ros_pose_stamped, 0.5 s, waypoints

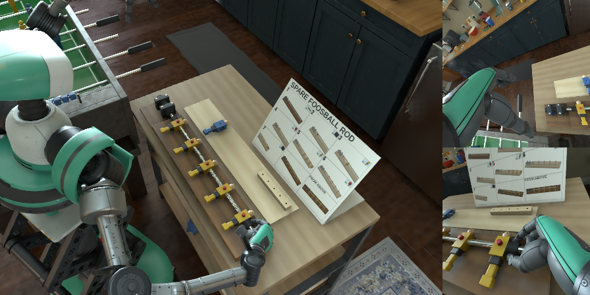R 302 -516 829, 31 72 -62, 92 -39 0, 13, tips 14 27 124, 15 65 126, 7 45 63, -11 43 56, -22 42 51. L 509 64 1270, 0 0 -100, -100 0 0, 96, tips 15 12 123, 21 -106 124, 4 -106 125, -13 -107 122, -28 -104 102. Base. Camera -204 -790 1890, 51 39 -77, 60 -80 0
right_pose: {position: {x: 0.3024, y: -0.5165, z: 0.8294}, orientation: {x: -0.751, y: -0.495, z: -0.365, w: 0.242}}
right_gripper: {position: 0.0125}
right_thumb: {thumb_x: 0.0142, thumb_y: 0.0275, thumb_z: 0.1241}
right_index: {index_x: 0.0149, index_y: 0.0648, index_z: 0.1255}
right_middle: {middle_x: 0.0066, middle_y: 0.0452, middle_z: 0.0629}
right_ring: {ring_x: -0.0106, ring_y: 0.0426, ring_z: 0.0558}
right_little: {little_x: -0.0222, little_y: 0.0421, little_z: 0.0510}
left_pose: {position: {x: 0.5088, y: 0.0640, z: 1.2697}, orientation: {x: -0.708, y: 0.706, z: -0.002, w: 0.001}}
left_gripper: {position: 0.0960}
left_thumb: {thumb_x: 0.0151, thumb_y: 0.0120, thumb_z: 0.1231}
left_index: {index_x: 0.0211, index_y: -0.1057, index_z: 0.1242}
left_middle: {middle_x: 0.0040, middle_y: -0.1062, middle_z: 0.1253}
left_ring: {ring_x: -0.0125, ring_y: -0.1069, ring_z: 0.1215}
left_little: {little_x: -0.0281, little_y: -0.1044, little_z: 0.1022}
base: {forward: 0.0000, left: 0.0000, turn_left: 0.000}

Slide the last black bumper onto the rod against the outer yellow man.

right_pose: {position: {x: 0.3026, y: -0.5155, z: 0.8292}, orientation: {x: -0.751, y: -0.495, z: -0.365, w: 0.242}}
right_gripper: {position: 0.0250}
right_thumb: {thumb_x: 0.0150, thumb_y: 0.0177, thumb_z: 0.1242}
right_index: {index_x: 0.0150, index_y: 0.0750, index_z: 0.1254}
right_middle: {middle_x: 0.0066, middle_y: 0.0462, middle_z: 0.0658}
right_ring: {ring_x: -0.0106, ring_y: 0.0406, ring_z: 0.0588}
right_little: {little_x: -0.0222, little_y: 0.0421, little_z: 0.0530}
left_pose: {position: {x: 0.5091, y: 0.0646, z: 1.2695}, orientation: {x: -0.708, y: 0.706, z: -0.003, w: 0.001}}
